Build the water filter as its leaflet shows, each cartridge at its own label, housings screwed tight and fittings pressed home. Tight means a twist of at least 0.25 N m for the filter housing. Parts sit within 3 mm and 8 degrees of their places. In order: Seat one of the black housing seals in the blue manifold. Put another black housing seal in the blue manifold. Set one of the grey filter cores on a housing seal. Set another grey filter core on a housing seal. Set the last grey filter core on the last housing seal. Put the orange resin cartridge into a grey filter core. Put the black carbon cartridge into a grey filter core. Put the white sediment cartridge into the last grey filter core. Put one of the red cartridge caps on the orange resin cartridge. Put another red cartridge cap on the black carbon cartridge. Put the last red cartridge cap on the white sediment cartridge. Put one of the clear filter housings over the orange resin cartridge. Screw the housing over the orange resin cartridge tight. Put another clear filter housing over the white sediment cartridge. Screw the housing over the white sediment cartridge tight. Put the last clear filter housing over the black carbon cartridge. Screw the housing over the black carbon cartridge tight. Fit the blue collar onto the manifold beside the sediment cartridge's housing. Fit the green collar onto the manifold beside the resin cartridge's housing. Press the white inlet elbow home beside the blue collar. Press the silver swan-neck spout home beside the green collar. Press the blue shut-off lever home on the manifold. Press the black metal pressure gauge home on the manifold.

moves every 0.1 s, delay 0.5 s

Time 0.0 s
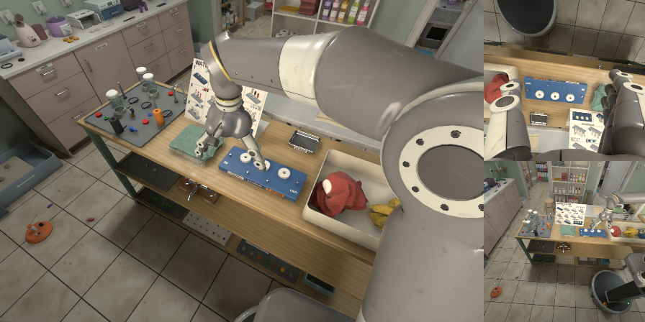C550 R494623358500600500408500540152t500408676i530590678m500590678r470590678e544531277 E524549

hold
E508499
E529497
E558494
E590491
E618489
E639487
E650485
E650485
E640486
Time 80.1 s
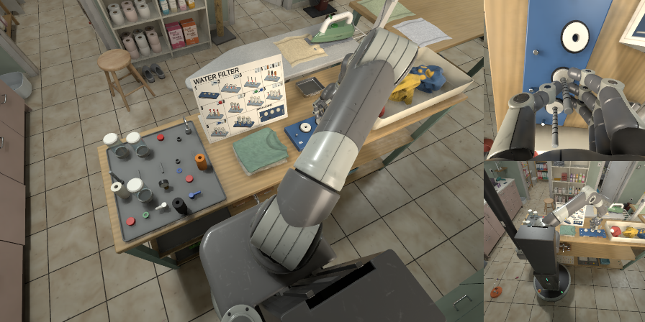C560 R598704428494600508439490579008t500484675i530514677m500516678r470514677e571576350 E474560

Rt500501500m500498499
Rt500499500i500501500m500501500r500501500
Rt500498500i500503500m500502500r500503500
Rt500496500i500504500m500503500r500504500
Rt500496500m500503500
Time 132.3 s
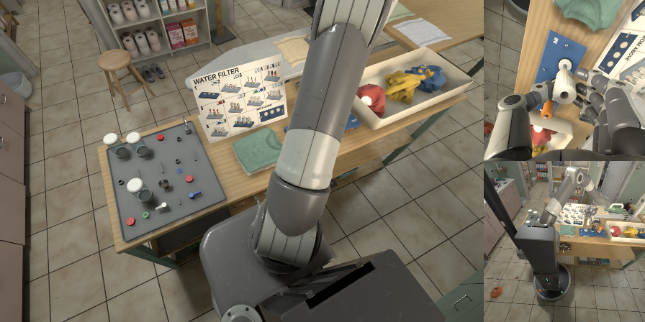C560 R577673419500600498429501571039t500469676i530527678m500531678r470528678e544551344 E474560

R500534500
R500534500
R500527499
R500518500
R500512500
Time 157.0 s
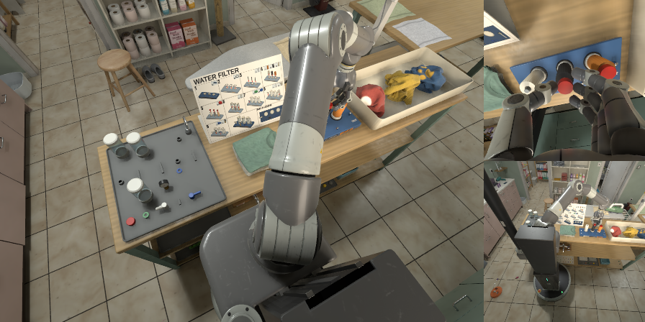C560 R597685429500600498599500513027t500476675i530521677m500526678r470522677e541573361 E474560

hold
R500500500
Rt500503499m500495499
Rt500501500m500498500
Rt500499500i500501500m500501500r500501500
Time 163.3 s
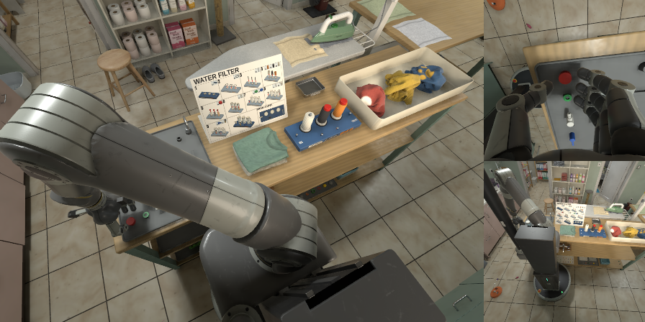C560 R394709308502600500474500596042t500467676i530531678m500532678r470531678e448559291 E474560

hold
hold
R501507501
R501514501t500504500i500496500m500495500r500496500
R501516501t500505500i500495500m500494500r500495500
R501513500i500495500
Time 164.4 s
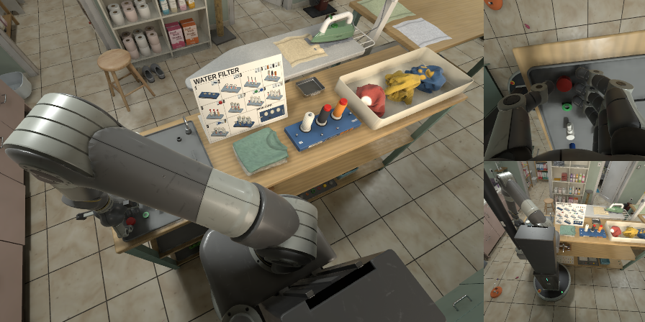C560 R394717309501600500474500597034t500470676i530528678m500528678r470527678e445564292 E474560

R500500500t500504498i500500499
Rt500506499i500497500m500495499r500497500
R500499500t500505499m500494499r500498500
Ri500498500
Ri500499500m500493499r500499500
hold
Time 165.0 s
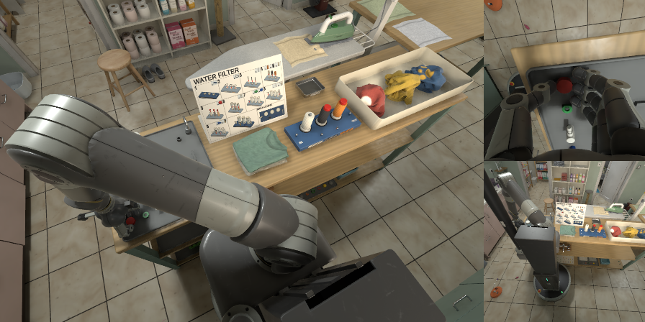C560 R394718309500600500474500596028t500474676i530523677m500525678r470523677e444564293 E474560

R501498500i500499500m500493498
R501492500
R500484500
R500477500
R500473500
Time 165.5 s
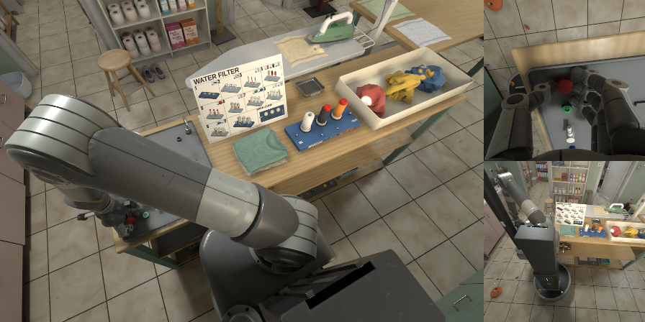C560 R394717309500600500474500596027t500475676i530521677m500525679r470521677e444564293 E474560

R500471500
R501470501
R503470502
R508470505
R523472514
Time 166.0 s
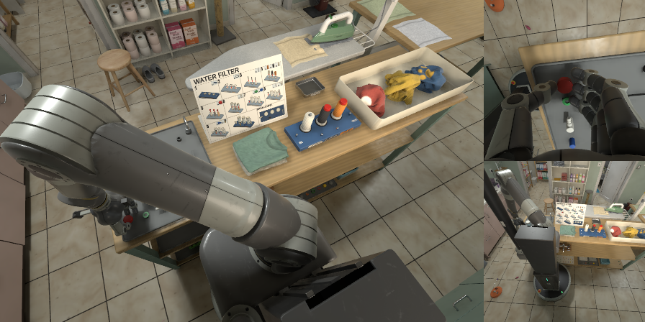C560 R394709309500600500474500597027t500475676i530520677m500525679r470521677e447560292 E474560

R539475524
R549480530
R552485532
R554490532
R554493532
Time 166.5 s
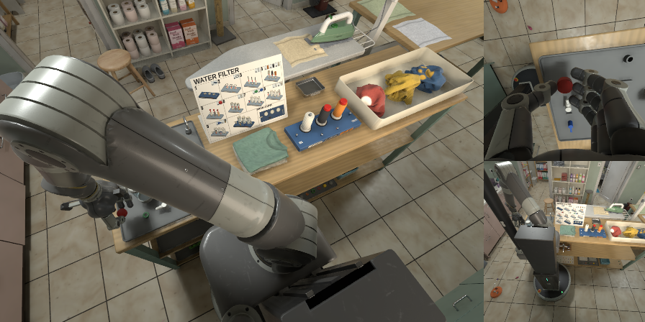C560 R396694310499600500474500596027t500475676i530520677m500525679r470521677e456549290 E474560

R555494533
R555495534
R555496533
R555497533
R555498534
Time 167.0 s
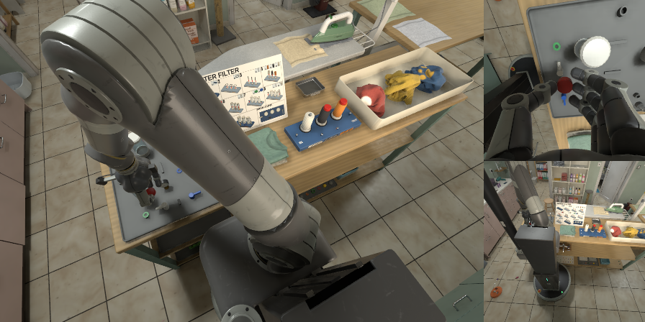C560 R425684327499600500474500596027t500475676i530520677m500525679r470521677e474536297 E474560

R555499534
R555499533
R555499533
R555500533
R555501533
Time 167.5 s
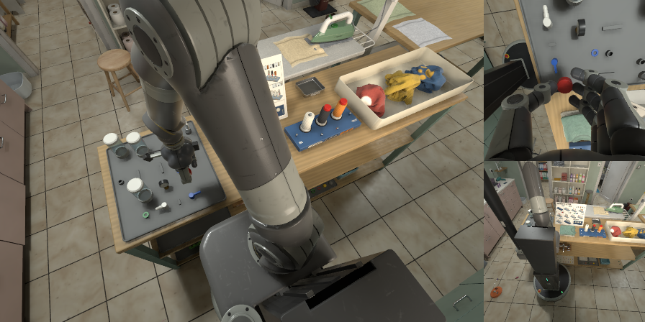C560 R452682344499600500474500596027t500475676i530520677m500525679r470521677e490531304 E474560

R555501533
R555500533
R555500533
R554500534
R555500534
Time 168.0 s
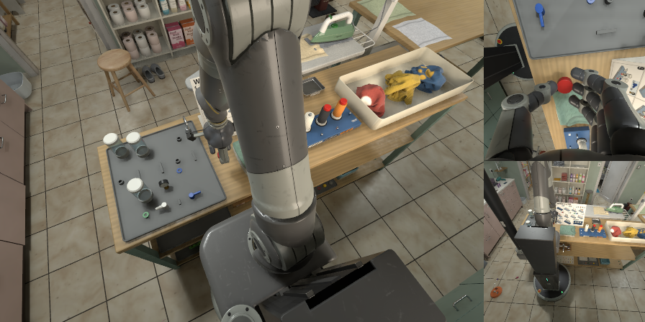C560 R482681362499600500474500596027t500475676i530520677m500525679r470521677e503530312 E474560

R555500533
R555500533
R555501533
R555501533
R555500533
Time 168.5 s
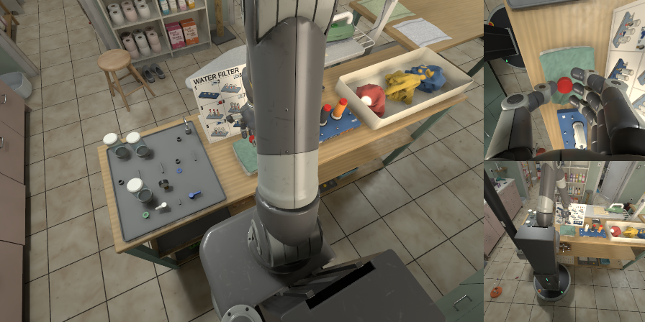C560 R516682383499600500474500596027t500475676i530520677m500525679r470521677e514533323 E474560

R555500533
R554501533
R551502531
R546501527
R532501519
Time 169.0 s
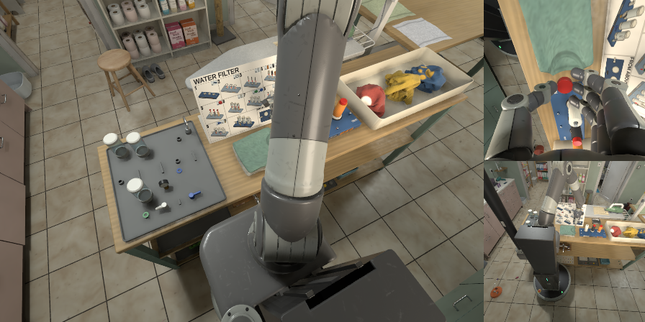C560 R546682401499600499474500596027t500475676i530520677m500525679r470521677e527540335 E474560

R518501511
R507501505
R502500502
R501500500m500492498r500499500
hold
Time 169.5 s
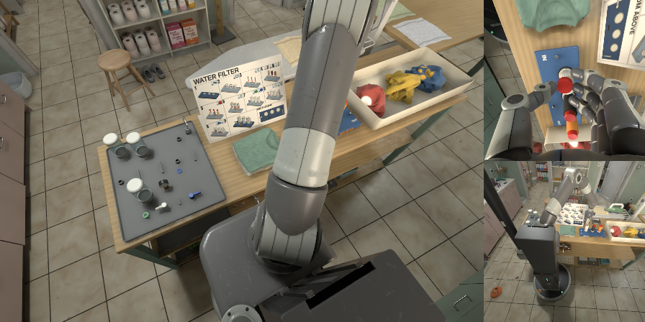C560 R574683417499600499474501597027t500475676i530520677m500525679r470521677e540552346 E474560

hold
hold
hold
R500503499
R500506499
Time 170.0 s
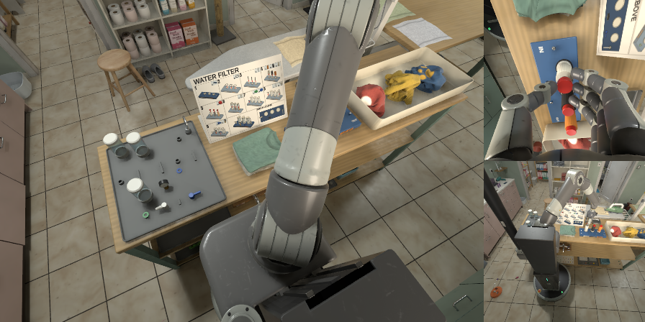C560 R577683420500600500474500596027t500475676i530520677m500525679r470520677e543555348 E474560

R500508499
R500509500
R500508500501500500500
R500506500
R500504499
hold
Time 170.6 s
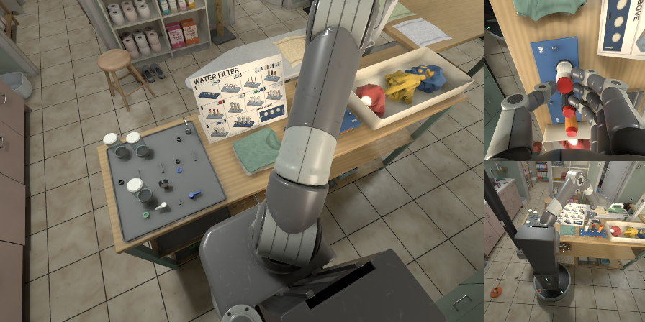C560 R577685419500600500474500596027t500475676i530520677m500525679r470520677e543556348 E474560

hold
hold
Rt500502500m500496499
Rt500499500m500499500
Rt500499500i500502500m500502500r500502500
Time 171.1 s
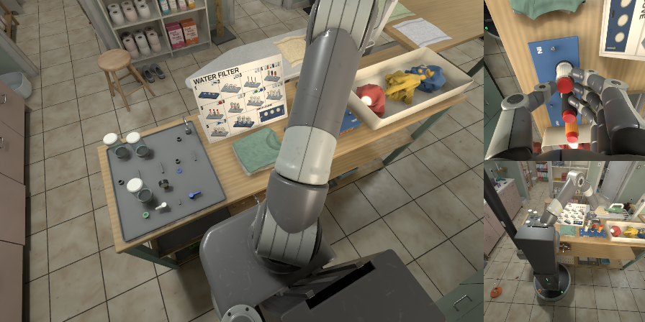C560 R577688419500600501474499596027t500475676i530520677m500525679r470520677e544557349 E474560

Rt500497500i500503500m500503500r500503500
Rt500496500i500505500m500504500r500505500
Rt500493499i500509500m500506499r500509500
Rt500495500i500509501m500504500r500508501
Rt500496500m500502500r500506501
hold
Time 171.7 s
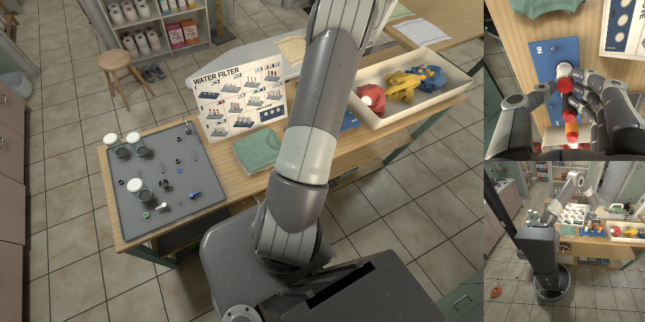C560 R577688419500600501474499596029t500473676i530520677m500526679r470520677e544557349 E474560

Rr500502500
hold
hold
R499493500
R495486499t500496500i500504500m500504500r500504500
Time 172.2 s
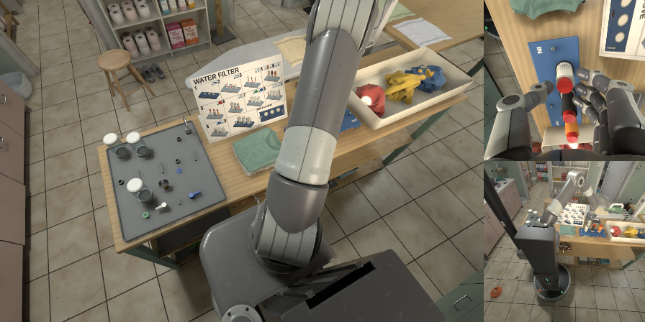C560 R577688419500600501474499596041t500468676i530529678m500532678r470529678e544557349 E474560

R481482497t500488500i500513500m500512500r500512500
R465482494t500486500i500514500m500513500r500513500
R450486492499499500500r500510500
R441491491499498500500
R438496490
R437498489500499500500
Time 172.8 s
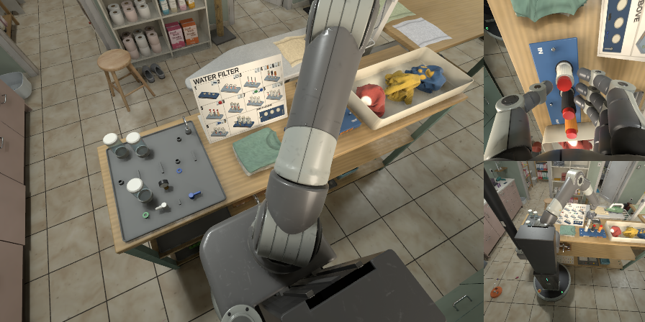C560 R576684419500600501474499597045t500465676i530533678m500533679r470533678e543555348 E474560

R437499490
R437499490499499500500
R437500490499498501500
R437500490
R437500489500499500500
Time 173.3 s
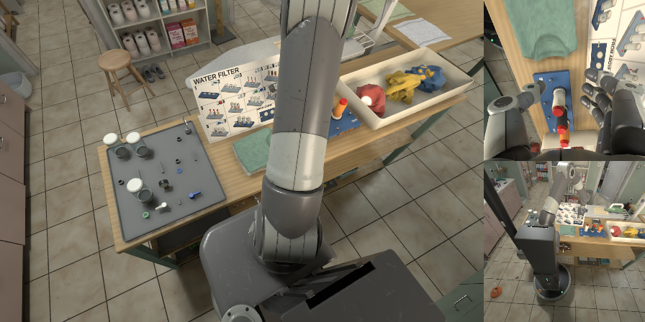C560 R550679415500600501472499596068t500453676i530545678m500545679r470545678e529546342 E474560

R438500489500498500500
R437500490
R438500490500499500500
R438500490500498500500
R438500490
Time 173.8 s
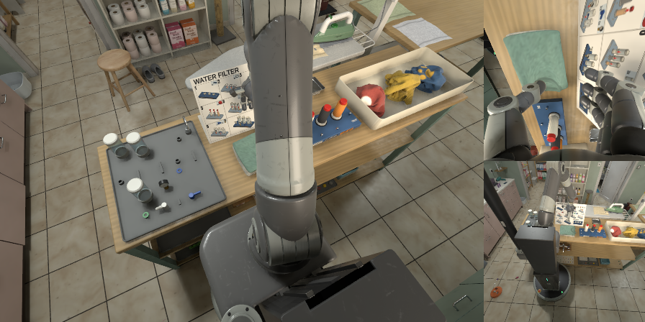C560 R511679408500600501470499595069t500452676i530545678m500545679r470545678e514542337 E474560

R438500490
R437500489499499500500
R437500489500498500500
R437500490500498501500
R438500490
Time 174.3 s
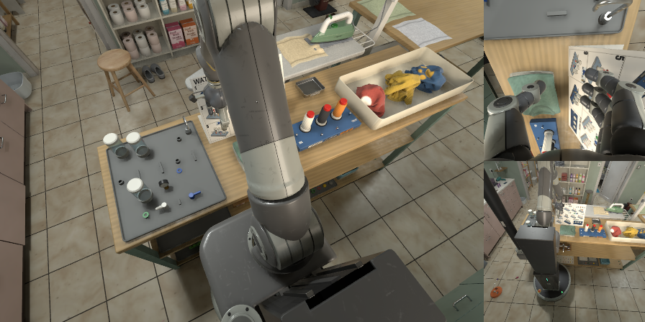C560 R476679403500600501467499594069t500452676i530545678m500545679r470545678e499543333 E474560

R438500490500499500500e468516494
R437501490500498500500
R436502489
R438503490501499501500
R440504490501499501500
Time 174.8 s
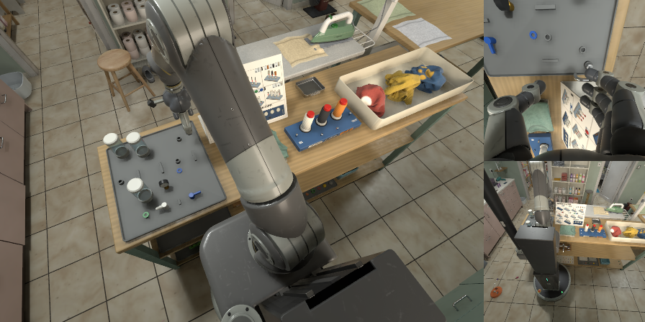C560 R442679397500600500465500594069t500452676i530545678m500545679r470545678e483548331 E474560

R443506490500498501500
R450509492
R468511495
R486510498
R496505500
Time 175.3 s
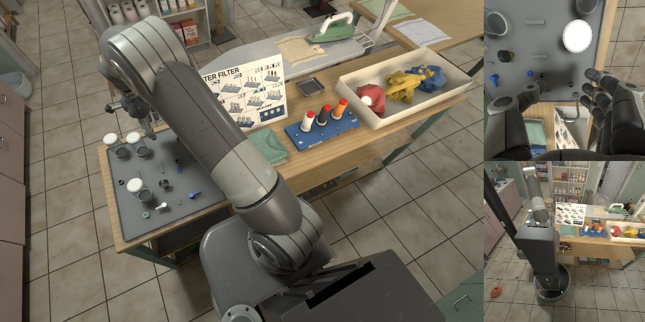C560 R410679392501600500463500593069t500452676i530545678m500545679r470545678e466559328 E474560

R499502501
hold
hold
R501500500
hold
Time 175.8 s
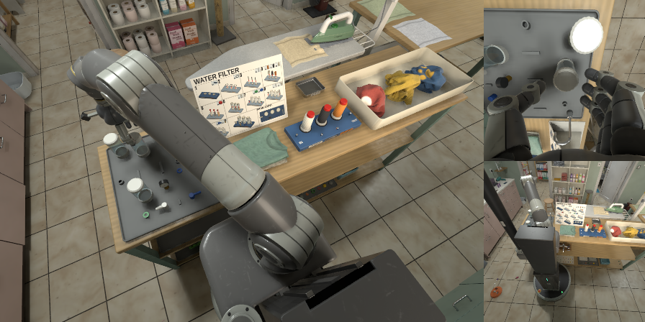C560 R388685388501600500462501592069t500452676i530545678m500545679r470545678e454573328 E474560

hold
hold
R501504500
R501508501
R500512501
R500513500t500504500i500496500m500495500r500496500
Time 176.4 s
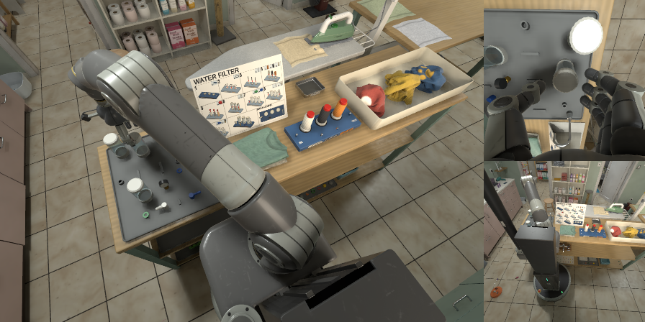C560 R388685388500600500462500592069t500452676i530545678m500545679r470545678e454574329 E474560

R501512499t500511500i500489500m500489500r500489500
R501509500t500504500i500498500m500498500r500498500
R500505500t500502500i500498500m500500499r500498500
Rt500505500i500495500r500496500
Rt500505500i500495500
Rt500505500i500495500r500495500
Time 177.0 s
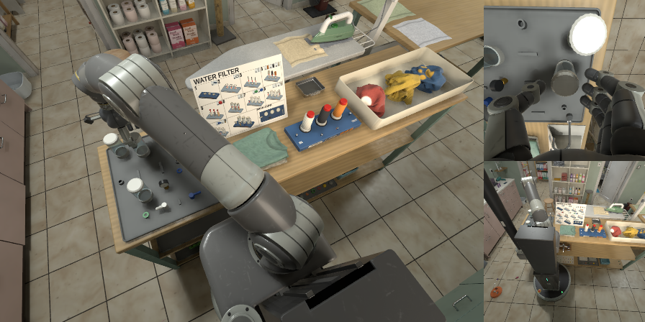C560 R388690388500600500462500592068t500453676i530545678m500544679r470545678e454576329 E474560

R500498501t500504499i500498499m500496500r500498499
R500491501t500508498i500496499m500493499r500496499
R502482501500499500500t500513497i500494499m500490499r500495499
R508467501500498500500t500511497i500496499m500491499r500496499
R516454503500497499500t500511498i500496499m500489499r500496499
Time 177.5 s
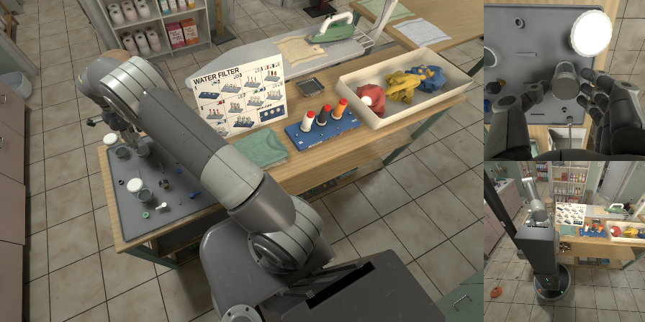C560 R388692388500600500462500592057t500461676i530536678m500541678r470536678e453577330 E474560

R528451506500495499500t500507499i500498500m500489499
R540455509500493500500t500505499i500499500m500490498r500499500
R549463511500491500500t500504500i500500501m500491499r500501501
R555469512499490499500t500502500i500501501m500492499r500502501
R558476512499489499500t500502500i500502500r500502501
